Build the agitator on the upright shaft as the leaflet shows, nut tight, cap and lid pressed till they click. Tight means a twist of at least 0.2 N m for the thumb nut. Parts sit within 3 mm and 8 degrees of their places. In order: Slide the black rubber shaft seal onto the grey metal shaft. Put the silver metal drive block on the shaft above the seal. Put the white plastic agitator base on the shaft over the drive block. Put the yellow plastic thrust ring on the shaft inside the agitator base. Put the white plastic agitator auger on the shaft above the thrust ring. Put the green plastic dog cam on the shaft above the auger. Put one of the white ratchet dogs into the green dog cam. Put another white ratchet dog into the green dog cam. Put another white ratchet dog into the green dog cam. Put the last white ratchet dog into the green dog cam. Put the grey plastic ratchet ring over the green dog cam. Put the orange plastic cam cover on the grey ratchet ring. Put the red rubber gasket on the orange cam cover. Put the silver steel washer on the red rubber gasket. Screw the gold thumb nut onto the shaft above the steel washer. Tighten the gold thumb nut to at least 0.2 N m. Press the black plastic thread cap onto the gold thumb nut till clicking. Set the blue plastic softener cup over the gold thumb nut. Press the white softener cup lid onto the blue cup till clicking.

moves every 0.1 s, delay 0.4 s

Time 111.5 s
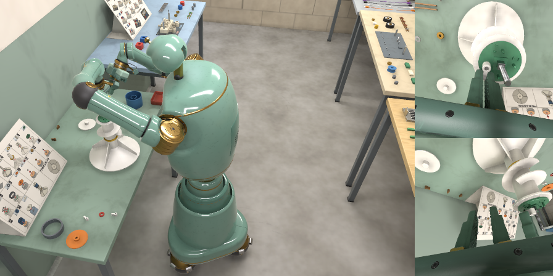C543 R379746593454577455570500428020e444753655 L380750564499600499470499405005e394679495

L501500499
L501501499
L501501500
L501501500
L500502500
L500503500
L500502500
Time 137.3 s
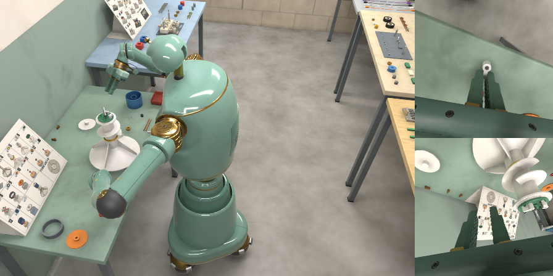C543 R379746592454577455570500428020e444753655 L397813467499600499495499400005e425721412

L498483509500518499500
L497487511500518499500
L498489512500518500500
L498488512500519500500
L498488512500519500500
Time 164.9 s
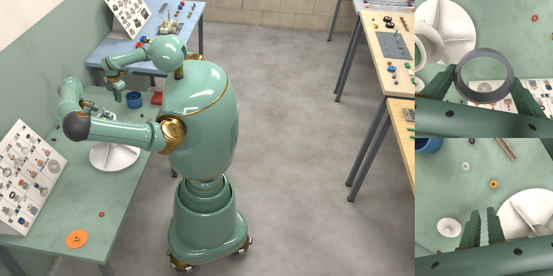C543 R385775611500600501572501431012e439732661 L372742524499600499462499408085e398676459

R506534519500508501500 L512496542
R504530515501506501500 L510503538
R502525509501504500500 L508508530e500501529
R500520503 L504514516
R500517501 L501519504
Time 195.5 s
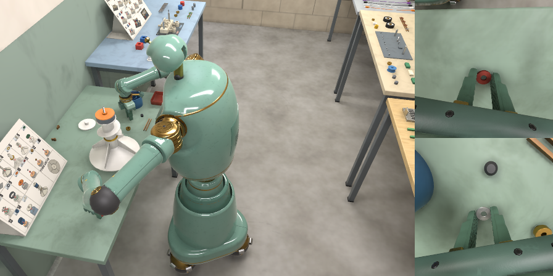C543 R389816628500600501557501418022e453751661 L386816467499600500459499409023e418722416

L499467505
L499464515
L498464525
L498464529
L498465529
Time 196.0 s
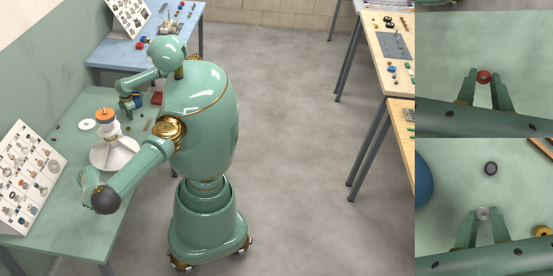C543 R389816628500600501557501418022e453752662 L386807468499600500459500409023e420719414

L498465529
L498465530
L498465530e481477519
L498465530
L498464530
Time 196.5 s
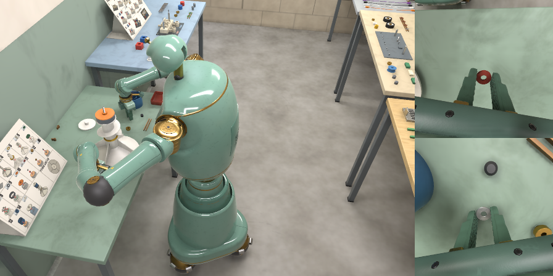C543 R389816628500600501557501418022e453752661 L385787481499600500459499409023e415713418

L498463530
L498465531
L498469533
L499472536
L499474538
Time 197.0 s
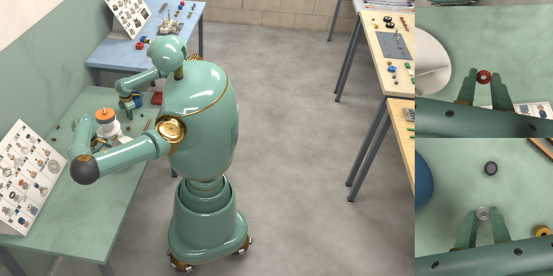C543 R389816628500600501557501418022e453752662 L384767498499600499459499409023e405700429

L499475539
L500476540
L500476539
L499475538
L499476539
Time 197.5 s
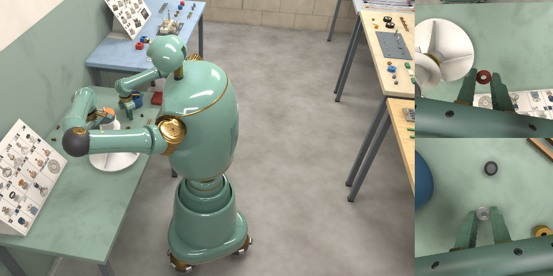C543 R389816628500600501557501418022e453752662 L383750520500600499459499409023e397685450

L499479540
L501487535
L503496529
L504500523
L503500519
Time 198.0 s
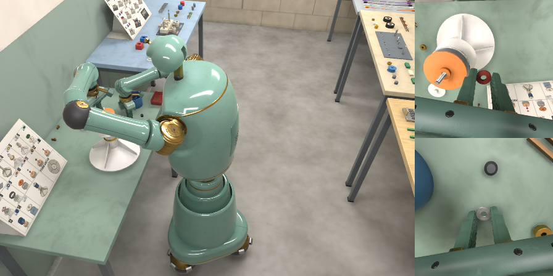C543 R389816628500600501557501418022e453752662 L382737542500600499459499409023e395676471

L502500514
L501501511
L501503507
L500505504
L500505502
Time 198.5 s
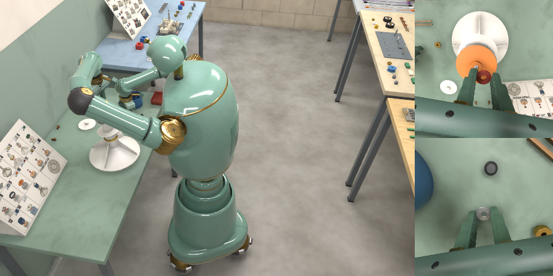C543 R389816628500600501557501418022e453752662 L384736554500600499459499409023e395675483

L500504500
hold
hold
hold
L500500500
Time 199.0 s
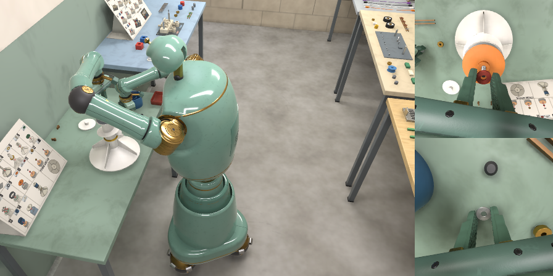C543 R389816628500600501557501418022e453752662 L384738556499600500459499409023e394676485

L499501501
L500502500
L500502500
L500502500
L500502500
L500503500
L500504500
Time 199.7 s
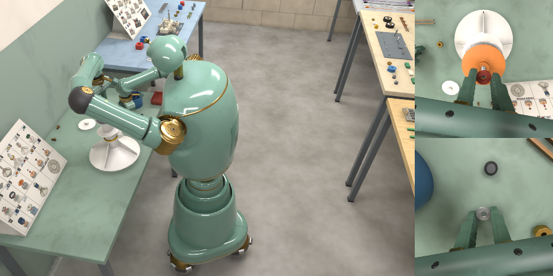C543 R389816628500600501557501418022e453752662 L383739556499600500459499409023e394677485

L501506500
L501507500
L501507499
L502507499
L502507499
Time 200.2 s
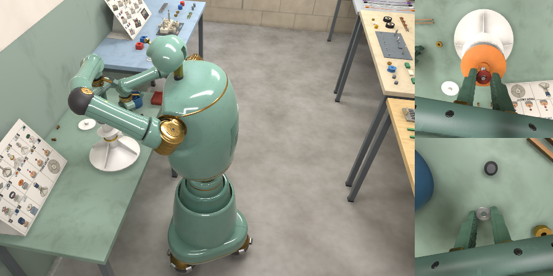C543 R389816628500600501557501418022e453752662 L383741556499600500459500409023e393678485

L501508499
L501507498
L501505499
L501504499
L502504499
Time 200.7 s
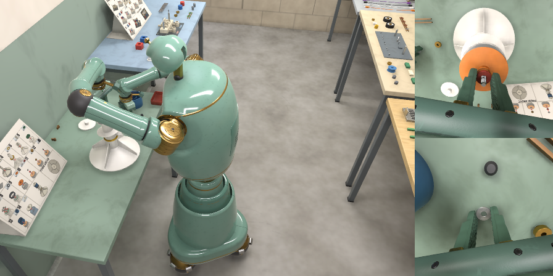C543 R389816628500600501557501418022e453752662 L383745556499600500459500409023e392679485

hold
hold
hold
L501501499499500500514
L501501499499500500513
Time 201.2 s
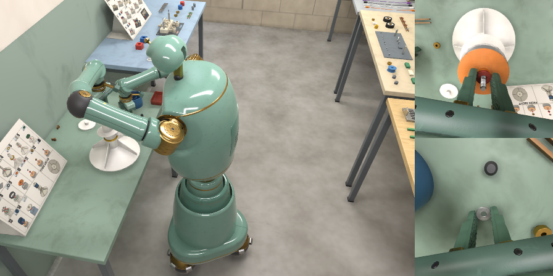C543 R389816628500600501557501418022e453752662 L383747556499600500459500409023e392681485

hold
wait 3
L501495500
L501488500
L500479498501501500500
L499472496501501501500
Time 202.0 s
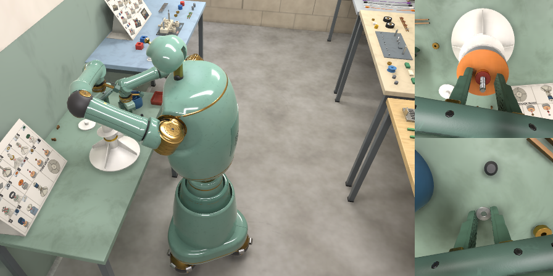C543 R389816628500600501557501418022e453752662 L383747556499600499459499409036e392681485

L495475487502503503500
R501501500 L489486472503507506500
L485495464505510508500
L485497468506511508500
L489497475507511508500
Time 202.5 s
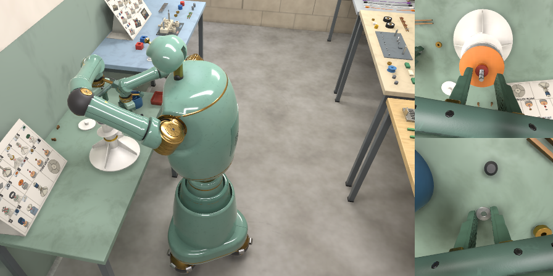C543 R389816628500600501557501418022e453752662 L383739555498600500458499409036e394677484

L492498481508511508500
L492498483508511508500
L492497484508511508500
L492496485509511508500
L493496486509511508500
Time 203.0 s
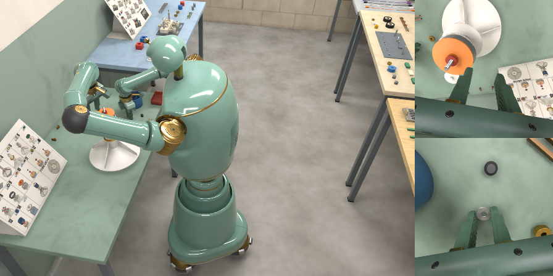C543 R389816628500600501557501418022e453752662 L376734539484598514440502420036e395682457

L493496486509511507500
L493496486509511507500
R501500500 L493497486508511507500
R501499500 L494497487507510507500
R500497500 L495497489507508506500
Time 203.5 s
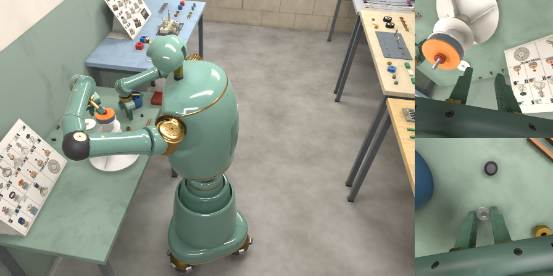C543 R389816628500600501557501418022e453752662 L372733530475590535424504435036e399693439

R500493500 L497498491506506504500
R500491500 L498499493504505503500
R501491500 L498499495503504503500
R501491500 L498498496502503503500
R500491500 L499498497502503502500
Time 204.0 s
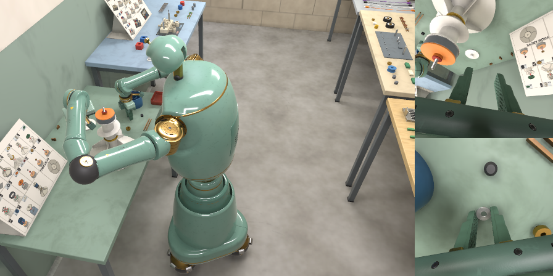C543 R389816628500600501557501418022e453751662 L368731523472581552413502451036e406703427

R500494500 L499499498
hold
R501499500
L501499500
hold
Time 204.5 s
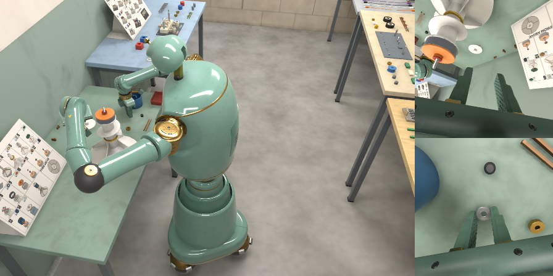C543 R389811628500600501557501418022e453749663 L367731520472577558410500457036e408705424

hold
R500492500
R500483499
R499475495
R499471489
R498466483
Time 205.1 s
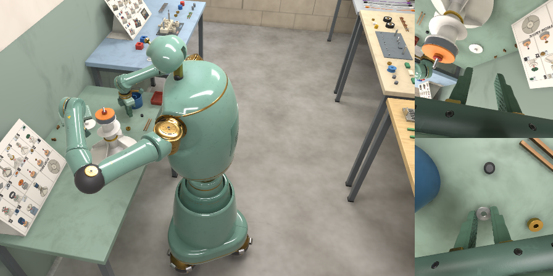C543 R389809628500600501557501418022e452748663 L367731520472577558410500457036e409705424

R497463479
R497463477
R497464478
R497464478
R497464478
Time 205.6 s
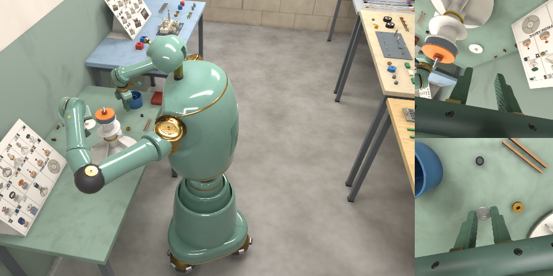C543 R388795623500600501557501418022e449743664 L367731520472577558410500457036e409705424

R498462477
R498461477
R497462476
R496464475
R497468471e481478482
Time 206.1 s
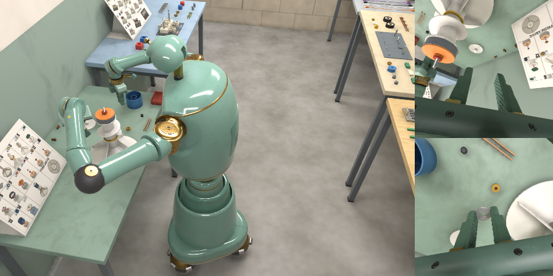C543 R386774610500600501557501418022e439732661 L367731520472577558410500457036e409705424

R498471467e480480479
R498473466
R497474466
R497474466
R498474466
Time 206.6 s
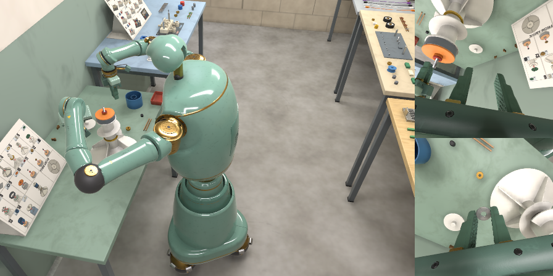C543 R385755596500600501557501418022e428718654 L367731520472577558410500457036e409705424

R498475466
R498477466e488483472
R499486468
R499496472
R499500478
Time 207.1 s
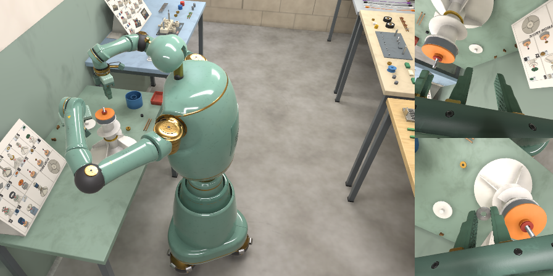C543 R383739575500600501557501418022e417701637 L367731520472577558410500457036e409705424

R499500482
R499500485
R499501488
R500502492
R500503495
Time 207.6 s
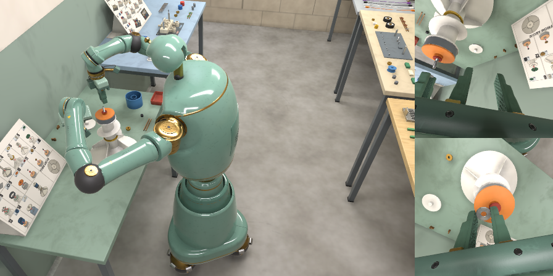C543 R382736560500600501557501418022e412698624 L367731520472577558410500457036e409705424

R501504498
R501504499
hold
hold
hold
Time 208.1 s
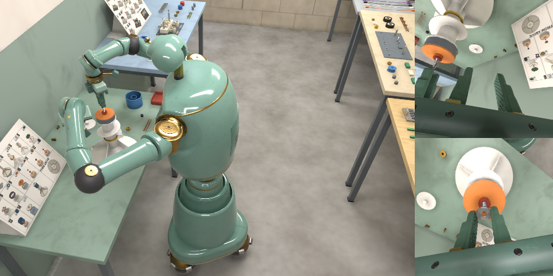C543 R382737556500600501557501418022e411698621 L367731520472577558410500457036e409705424

hold
R501500500
R501501500
R501502500
R500502500
R500502500
R501502500
R501503500
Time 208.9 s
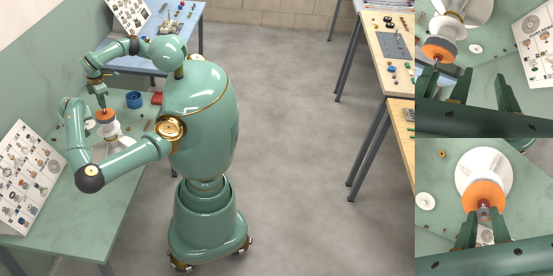C543 R382738556500600501557501418022e410699621 L367731520472577558410500457036e409705424

R500504501
R500505500
R501506500e498509501
R501507500
R501507500
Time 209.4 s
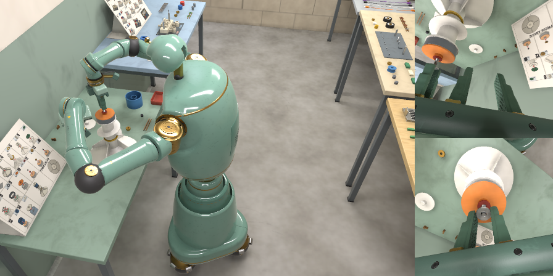C543 R382741556500600501557501418022e410701621 L367731520472577558410500457036e409705424

R501506500
R501506500
R500505500
R501503500
R501502500
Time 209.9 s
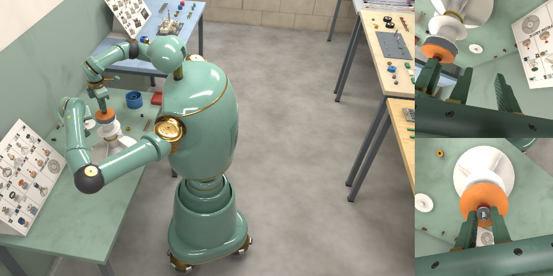C543 R382744556500600501557501418022e410704622 L367731520472577558410500457036e409706424

hold
hold
hold
R500500500500500500516
hold
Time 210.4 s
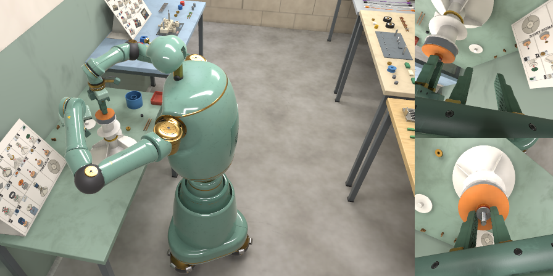C543 R382746556500600501557501418022e409706622 L367731520472577558410500457036e409706424

R500499500
R501497500
R501491500
R501484502
R501477506500499500500
R502475513500497500500
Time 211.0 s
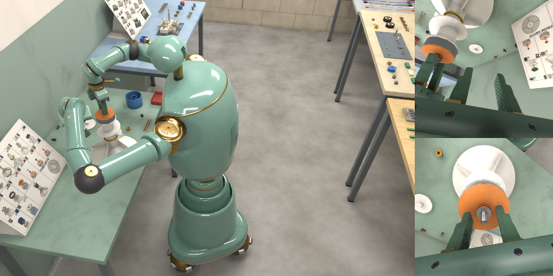C543 R382746556500600501557501418038e409706622 L367731520472577558410500457036e409706424

R504483526500494500500
R507495537500491500500e512505531
R508508540500489500500e512517534
R509518537500487500500e512523532
R508525533500486499500e513528529
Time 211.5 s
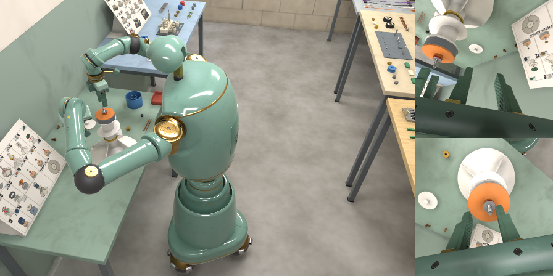C543 R382736560500600501560501420038e411699624 L367731520472577558410500457036e409706424

R507528531501485500500e514531525
R508530530501485500500e515533524
R508531530500485500500e517533522
R506532530500485499500e519534521
R506532531501484500500e521534518
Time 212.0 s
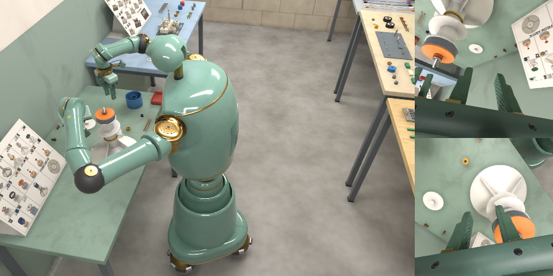C543 R387745582499600500579501438038e420712644 L367731520472577558410500457036e409705424

R506534528501484500500e522535515
R506535523501485500500e522535510
R505539514500485500500
R503542506500485500500
R501543503501486500500
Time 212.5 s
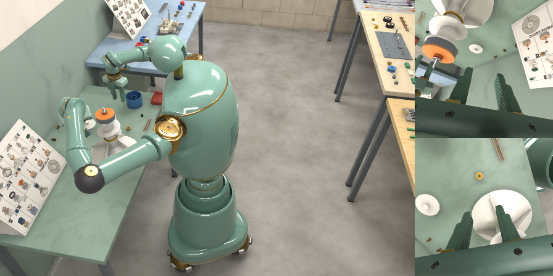C543 R390761597499600500592501462038e428727653 L367731520472577558410500457036e409705424

R500543503501486501500e516540488
R500542503500489501500e518540486
R501540502500492500500e517535486
R500534501e514528487
R499527500
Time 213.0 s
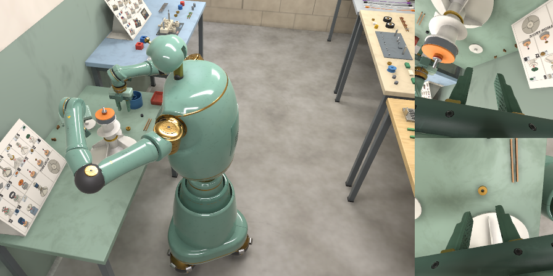C543 R391787603499600501600501492038e440752653 L367731520472577558410500457036e409705424

R500520499
R500516498
R500513498500500501500
R500510499
R500508500
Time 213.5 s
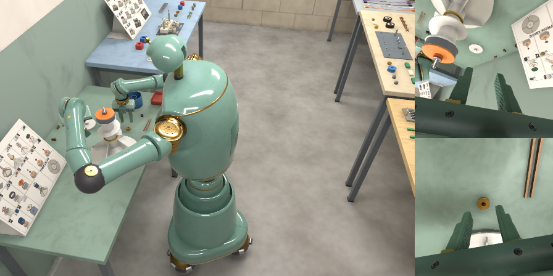C543 R391804604500600500600500499038e448766647 L367731520472577558410500457036e409705424

R500505500
R501503500
hold
hold
hold
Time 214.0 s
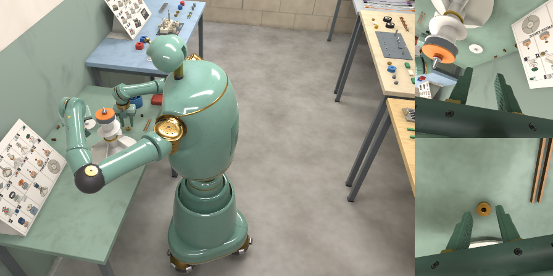C543 R391810604499600500600501499038e450769644 L367731520472577558410500457036e409705424

hold
R500500499500498500500
R500501499500497500500
R500503500500495500500
R500504500500493500500
R500504499500492500500
R499505499500492500500
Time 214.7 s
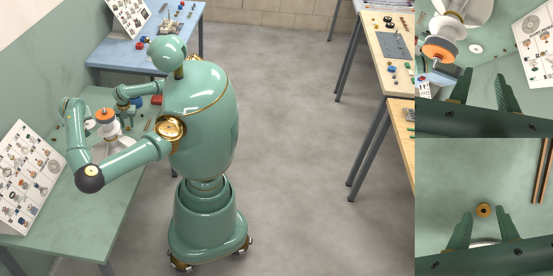C543 R391810604499600500600501501038e450770644 L367731520472577558410500457036e409705424

R499506500500494500500e503506494
R500506500500496500500
R501505500
R500504500500499501500
R500503499
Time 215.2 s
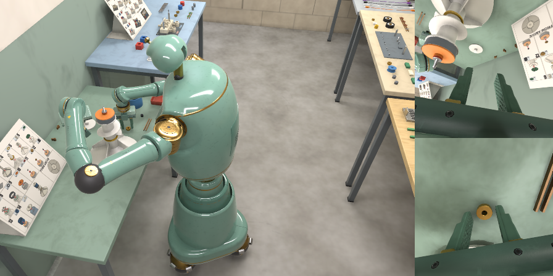C543 R391813604499600500599501515038e450771643 L367731520472577558410500457036e409705424

R501502499
R501501500
hold
hold
R500500500500500500462
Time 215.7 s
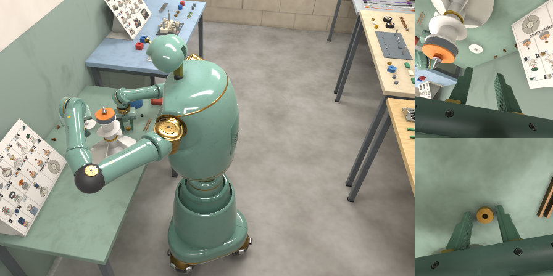C543 R391816603499600500598501517038e452773641 L367731520472577558410500457036e409705424

hold
hold
R501499500
hold
hold
hold
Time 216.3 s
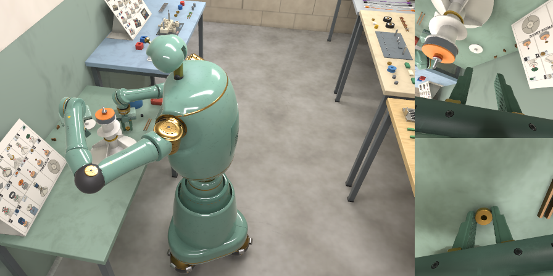C543 R391816603499600500598501518025e452773641 L367731520472577558410500457036e409705424

R500492500500497500500
R500484500500493500500
R500476500500490500500
R500471500500487500500
R500473500500484499500
R501477499500482499500
R501479499500482500500
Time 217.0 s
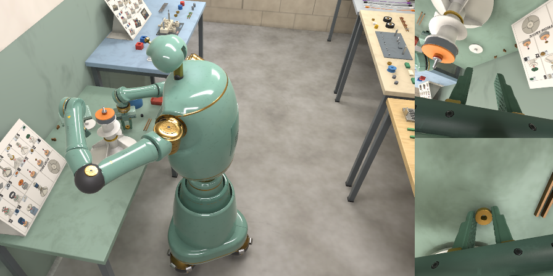C543 R391811603499600500597501525025e450770643 L367731520472577558410500457036e409705424

R501480499500482500500
R501480499500482500500e491484508
R500480499500482500500
R500481499500482500500
R501481499500482500500e491481508
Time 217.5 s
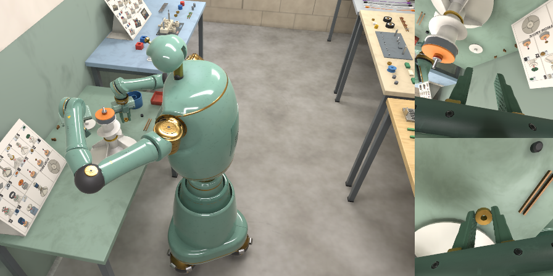C543 R391798603499600500584501554025e444762648 L367731520472577558410500457036e409705424

R500481498500482500500
R500480498500482499500
R500480499500482499500e492482505
R500481499500482500500e494482506
R500481497499482500500e493483504
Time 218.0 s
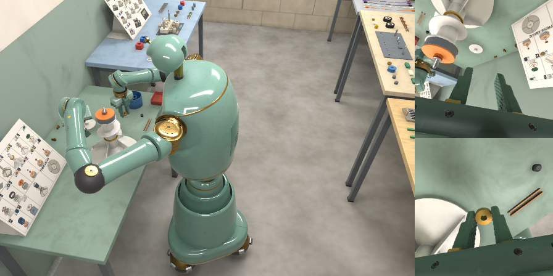C543 R391787603498600500560501580025e440753652 L367731520472577558410500457036e409705424

R500481495500482500500e491481503
R499480493500482500500e490482500
R498479492500482500500e489481499
R498479493500482500500e490480499
R499480493499482500500e491479500
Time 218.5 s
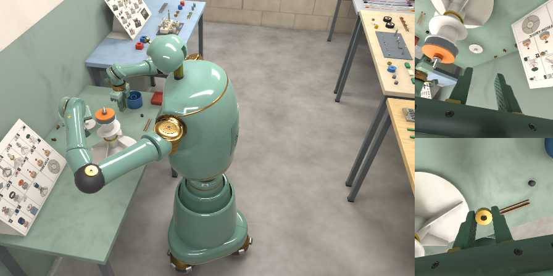C543 R391778602499600499532501595025e436745654 L367731520472577558410500457036e409705424

R499480492499482500500e491479499
R499479492500482500500e491479498
R498479493500482500500e492479497
R498480493500482500500e493479497
R499479493500482500500e493479496
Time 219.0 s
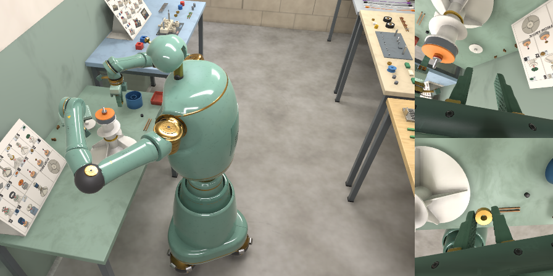C543 R390766598499600499494501600025e430732653 L367731520472577558410500457036e409705424

R499479493500482500500e494479496
R498480489500482500500e492480493
R497482485500482500500e490484489
R497484484500482500500e490485488
R498485483499482500500e490486488
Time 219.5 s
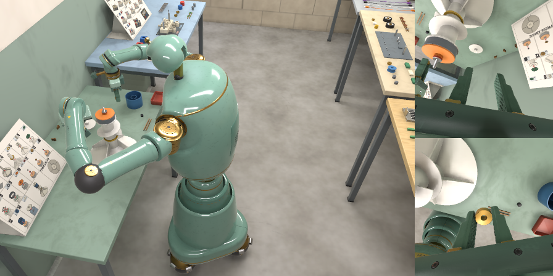C543 R389756594500600499463501593025e426723652 L367731520472577558410500457036e409705424

R498486482499482500500e490487487
R497486483500482500500e491486486
R497486483500482501500e492487485
R498486482500482501500e492487485
R498486482500482500500e493486485
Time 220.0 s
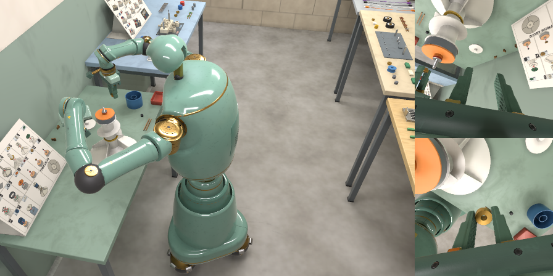C543 R387746587500600499433501574025e421713646 L367731520472577558410500457036e409705424

R497486483500483500500
R498488481499483500500
R498491479499482500500e492492482
R497495478500482500500e492493481
R496497478500482501500
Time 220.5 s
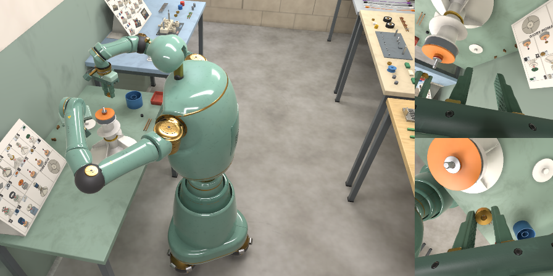C543 R385738576501600499410501544025e416704636 L367731520472577558410500457036e409705424

R497498480500485501500
R499499484500488500500
R499499487500490500500
R499500489499492500500
R499500492499494500500
